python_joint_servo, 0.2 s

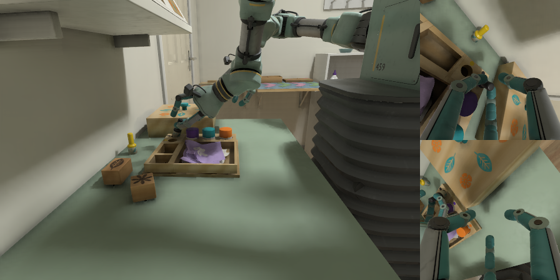R joints 107 57 -105 131 -126 84 33, 457 -221 118, 36 13 -93, -87 -31 -38, 60, tips 0 -38 147, 33 19 146, -33 19 146. L joints 115 -12 -143 99 -160 60 119, 616 -84 79, 81 -18 -56, 54 -17 83, 20, tips 0 26 146, 14 -6 148, -13 -4 147. Torso joints 262. Base. Camera 455 566 261, 10 -93 -35, -99 -10 -3
right.servo_j([1.874, 0.988, -1.832, 2.286, -2.199, 1.461, 0.582])
right.gripper.move(0.060)
right.move_thumb(0.000, -0.038, 0.147)
right.move_index(0.033, 0.019, 0.146)
right.move_middle(-0.033, 0.019, 0.146)
left.servo_j([2.006, -0.207, -2.488, 1.724, -2.794, 1.041, 2.077])
left.gripper.move(0.020)
left.move_thumb(0.000, 0.026, 0.146)
left.move_index(0.014, -0.006, 0.148)
left.move_middle(-0.013, -0.004, 0.147)
torso.move(0.262)
base.move(0.000, 0.000, 0.000)

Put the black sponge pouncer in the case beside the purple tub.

right.servo_j([1.874, 0.988, -1.832, 2.286, -2.200, 1.460, 0.582])
left.servo_j([2.001, -0.165, -2.428, 1.643, -2.559, 0.910, 1.875])
left.gripper.move(0.005)
left.move_thumb(0.000, 0.026, 0.147)
left.move_index(0.006, -0.005, 0.145)
left.move_middle(-0.005, -0.004, 0.144)
